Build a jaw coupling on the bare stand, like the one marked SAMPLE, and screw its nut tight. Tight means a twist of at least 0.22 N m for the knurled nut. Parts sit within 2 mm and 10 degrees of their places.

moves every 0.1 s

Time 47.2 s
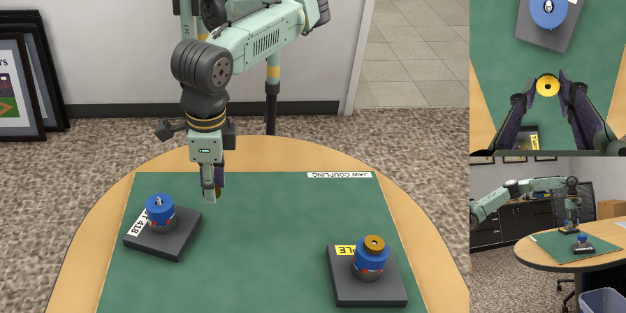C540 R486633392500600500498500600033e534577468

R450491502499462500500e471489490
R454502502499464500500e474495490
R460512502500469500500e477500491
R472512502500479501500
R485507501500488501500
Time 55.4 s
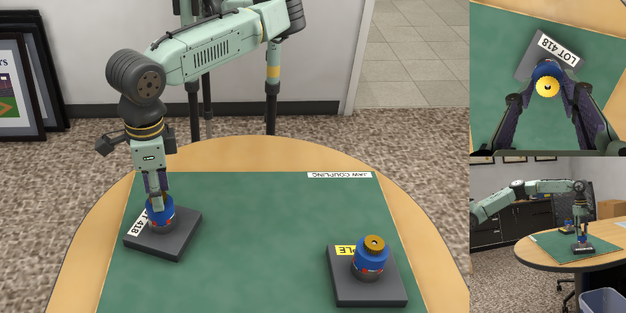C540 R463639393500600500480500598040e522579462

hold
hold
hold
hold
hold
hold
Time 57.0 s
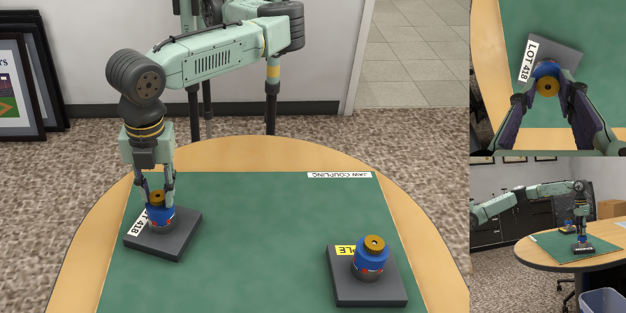C540 R463639393500600500599500489033e524587460

R500500499500557500500
R500500499500557500500e501505500
R500500499500559500500
R500500499500558501500e501505499
R500500499500559501500
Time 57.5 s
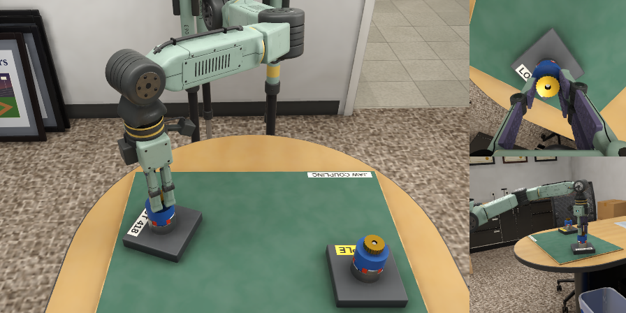C540 R463639393500600500541500409033e524590459

R500500499500559501500e500504499
R499500499500558500500
R499500499500558500500e499504499
R499500499500559500500
R499500499500559501500e500504499
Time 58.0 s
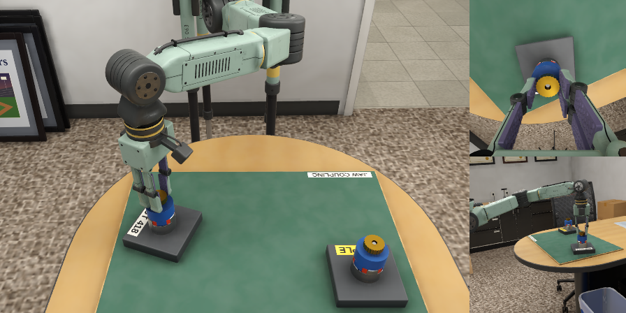C540 R463639393500600500451500413033e524592459

R499500500500559501500
R499500500500557500500e499502499
R499500500500558500500
R499500500500558500500e500502500
R499500500500559500500
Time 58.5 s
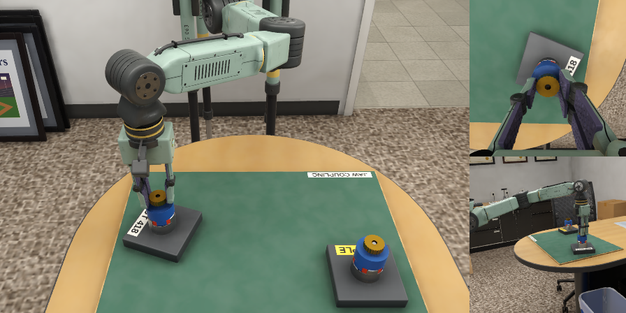C540 R463639393500600500400500509033e524594458

R499500500500555500514e500502500
R499500500500535500509
R500500500500513500500
hold
R501500500500496500500
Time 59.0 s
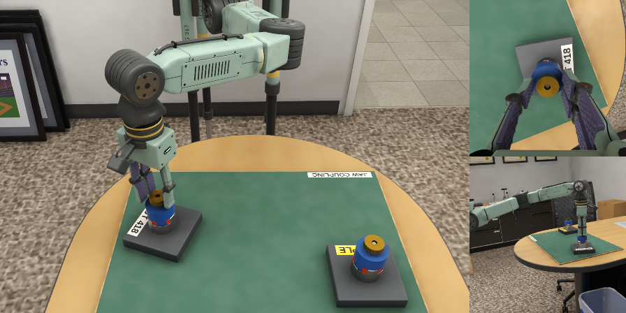C540 R463639393500600500413500549042e523595458

R500500500500477500500
R500500500500456500500e500498500
R500500500500444500500e500494501
R501500500500442500500
R500500500500442500500e501496502
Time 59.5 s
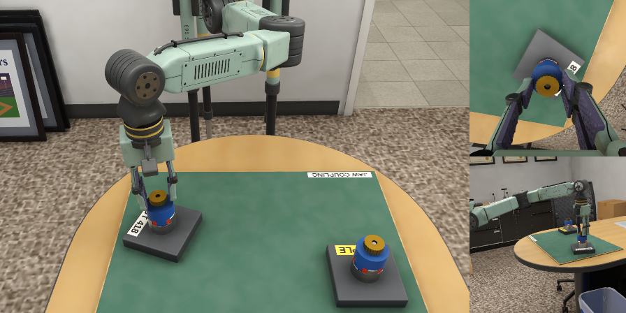C540 R463639393500600500405500468042e524594458

R500500500500442500500
R500500500500442500500e500496501
R500500500500442500500
R501500500500441500500e501496501
R500500501500443500500
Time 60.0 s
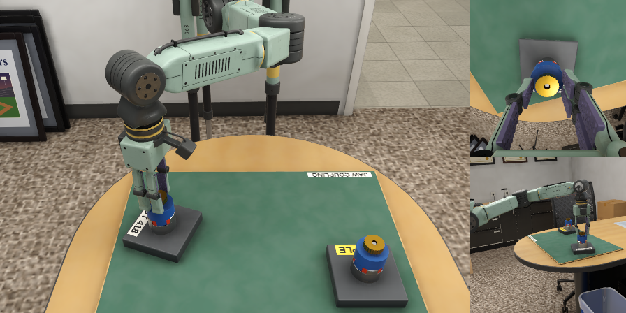C540 R463639393500600500480500402042e524592459

R500500501500442500500e501494502
R500500500500442500500
R500500500500442500500e500495501
R499499500500442500500
R500500500500442500500e500492502
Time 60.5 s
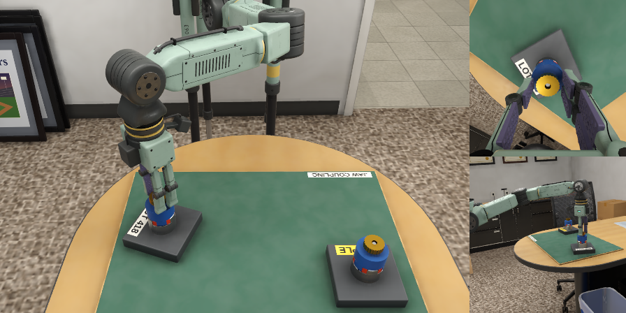C540 R463639393500600500574500433042e524590459

R500500500500442500500
R500500500500441500500
R500500500500441500500e499493501
R500500500500442500500
R500499501500442500500e499491502
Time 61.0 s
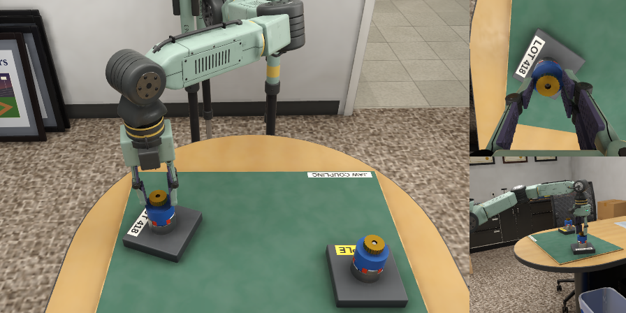C540 R463639393500600500595500531042e523586460

R500500500500442500500
R500500500500442500500e499492502
R499500500500441500500
R499500500500443500500e498491502
R500500500500442500500
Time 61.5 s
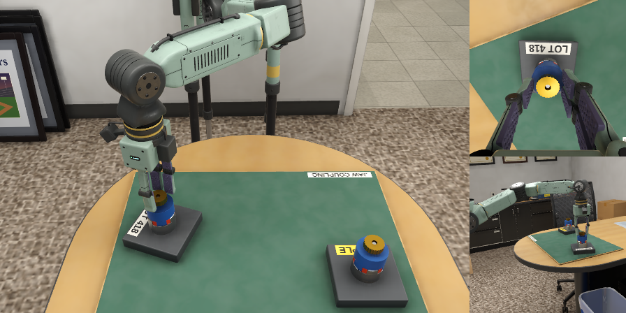C540 R463639393500600500522500598042e523582461

R501500500500445499500
R500500500500464500500e498494501
hold
hold
R500500500500500500481
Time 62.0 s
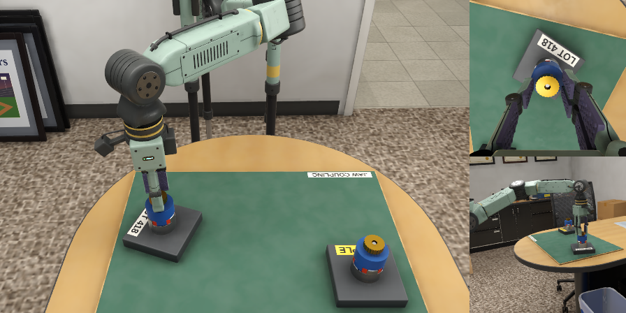C540 R463639393500600500480500598042e522580462

hold
hold
hold
hold
hold
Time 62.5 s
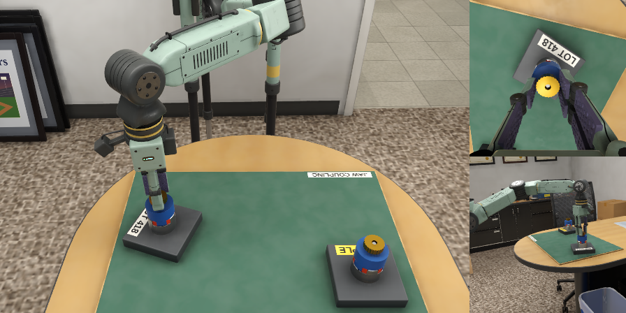C540 R463639393500600500480500598033e522580461

hold
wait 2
R500500500500523500500
R500500501500547500500e502507498
R500500501500558500500
R501500500500557500500e502508498
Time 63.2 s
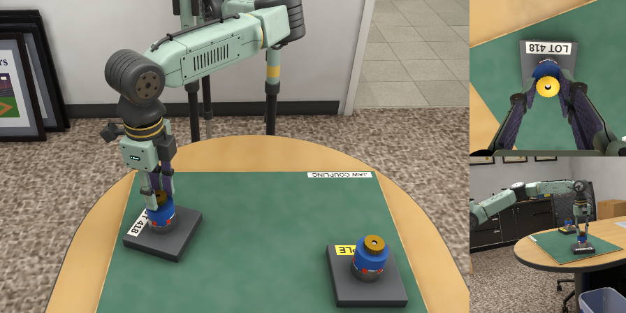C540 R463639393500600500540500591033e523582461

R501500500500558500500
R501500500500559500500e501507498
R501500500500558500500
R501500500500559500500e501506498
R500500499500557500500
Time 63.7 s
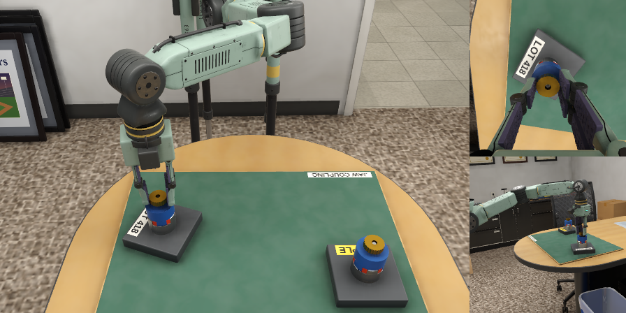C540 R463639393500600500599500510033e524586460

R500500499500558500500e499505498
R500500499500558500500
R500500499500558500500e500505499
R500500499500558500500
R500500499500558500500e500504499
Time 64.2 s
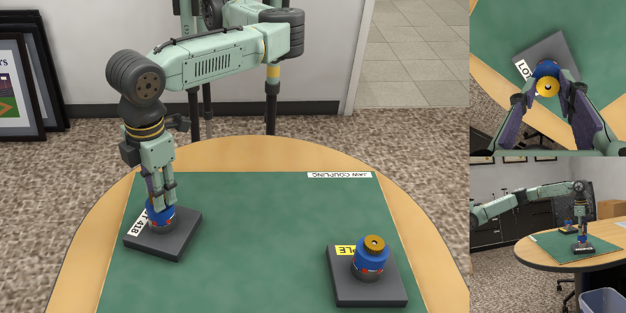C540 R463639393500600500559500419033e524590459

R500500499500558501500
R500500499500558501500e500503499
R499500499500559500500
R499500499500558500500e499504499
R499500499500559500500
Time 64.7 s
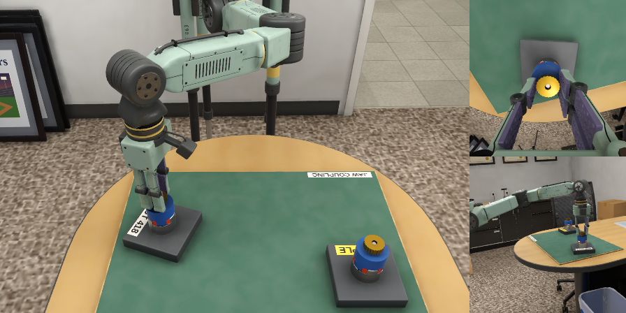C540 R464639393500600500460500408033e524592459

R499500499500558500500e499503499
R499500499500558500500
R499500500500559500500e499501499
R499500500501559500500
R499500500501558500500
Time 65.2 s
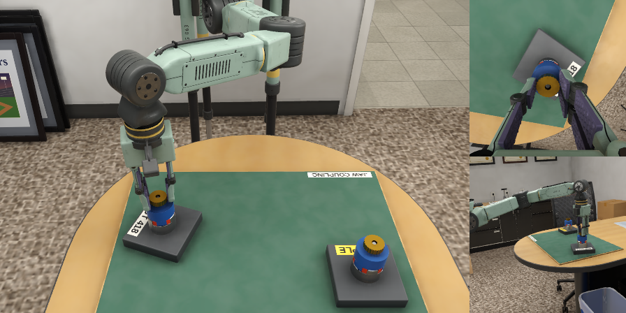C540 R463639393500600500401500489033e524594458

R499500500500559500500e499502499
R499500500500554500514
R499500500500535500509
hold
R501500500500502500500
